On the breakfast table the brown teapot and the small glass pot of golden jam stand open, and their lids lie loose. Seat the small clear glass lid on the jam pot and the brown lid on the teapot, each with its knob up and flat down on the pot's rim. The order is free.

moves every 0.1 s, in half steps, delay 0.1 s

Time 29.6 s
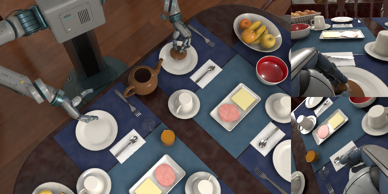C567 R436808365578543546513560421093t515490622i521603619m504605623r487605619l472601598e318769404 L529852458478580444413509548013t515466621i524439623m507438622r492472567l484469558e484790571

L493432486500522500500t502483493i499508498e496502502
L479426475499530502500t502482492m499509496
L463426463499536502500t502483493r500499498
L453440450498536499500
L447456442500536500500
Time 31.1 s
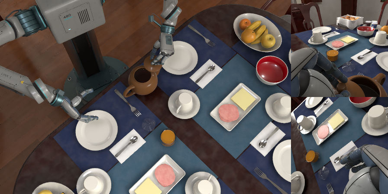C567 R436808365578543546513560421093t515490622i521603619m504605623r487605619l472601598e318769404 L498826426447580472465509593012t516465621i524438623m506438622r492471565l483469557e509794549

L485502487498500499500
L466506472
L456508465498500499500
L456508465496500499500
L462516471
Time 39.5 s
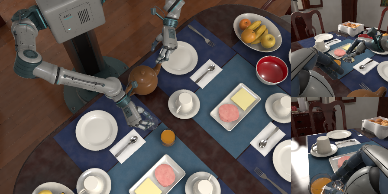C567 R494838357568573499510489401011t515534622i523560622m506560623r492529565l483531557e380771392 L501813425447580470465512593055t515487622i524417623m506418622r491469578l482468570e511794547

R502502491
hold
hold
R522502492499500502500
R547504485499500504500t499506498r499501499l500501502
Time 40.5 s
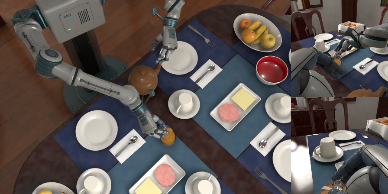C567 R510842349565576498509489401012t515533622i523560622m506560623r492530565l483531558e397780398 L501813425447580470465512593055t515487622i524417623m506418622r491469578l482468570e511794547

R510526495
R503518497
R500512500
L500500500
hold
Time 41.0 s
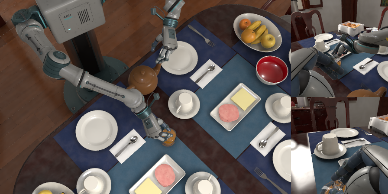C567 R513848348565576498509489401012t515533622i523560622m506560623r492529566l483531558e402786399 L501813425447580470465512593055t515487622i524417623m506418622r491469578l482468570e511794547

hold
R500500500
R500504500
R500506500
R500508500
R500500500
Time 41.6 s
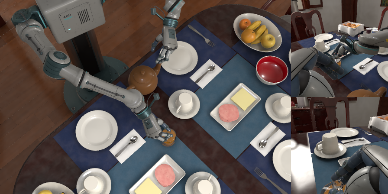C567 R513848348565576498509489401012t515533622i523560622m506560623r492529566l483531558e402786399 L501813425447580470465512593055t515487622i524417623m506418622r491469578l482468570e511794547

hold
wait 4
Rt500504499i501500500m500495498r500500499
R500498500t500501500i501500500m500499500r500500499l500500501
R500496500t500499500i500501500m500501500r499500500l500500499
R500494500t500497500i499504501m500504500r499500500l501500500
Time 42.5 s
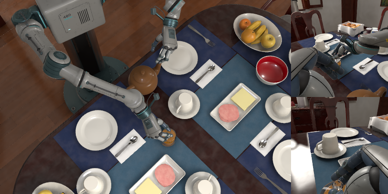C567 R513848348565576498509489401012t515533622i524560622m506560623r492530566l483531558e402786399 L501813425447580470465512593055t515487622i524417623m506418622r491469578l482468570e511794547

R494482500t500495499i499506500m500507499r500500501l500500501
R489466501t500483499i500517500m500519499r500500503l500500505
R477452502t500482500i500516500m500520499r500502505l500499507
R465444502i500514500m500515500r499502506l500501506
R449442502i500508499m500506500r499502505l500501503
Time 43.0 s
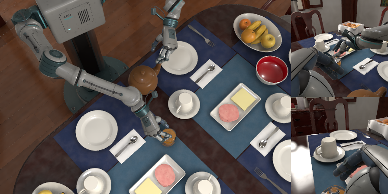C567 R511841348565576497509489401042t515519622i523575624m506577623r492530569l482531562e398780398 L501813425447580470465512593055t515487622i524417623m506418622r491469578l482468570e511794547

R441442502l501501502
R443454502r500500502l500501503
R453464503r500500502
R473482501
R492496501r500500502l500501502
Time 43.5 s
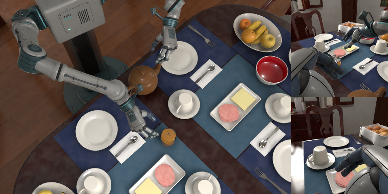C567 R497827349566575497509488401055t515512622i523583623m507583623r491532575l482532567e383766395 L501813425447580470465512593055t515487622i524417623m506418622r491469578l482468570e511794547

hold
hold
Rr500500501l501500501
Rr500500501
hold
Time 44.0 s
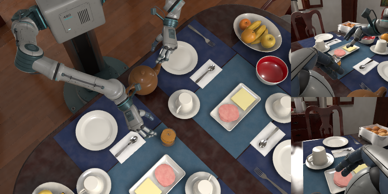C567 R496826349565576497509489401055t515512622i523583623m507583623r491532577l481533568e382766395 L501813425447580470465512593055t515487622i524417623m506418622r491469578l482468570e511794547

Rl500500501
hold
Rl500500501
hold
hold
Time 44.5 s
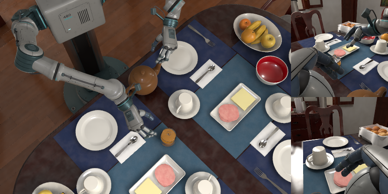C567 R496826349565576498509489401055t515512622i523583623m507583623r491532578l482533569e382766395 L501813425447580470465512593055t515487622i524417623m506418622r491469578l482468570e511794547

Rl500500501
done
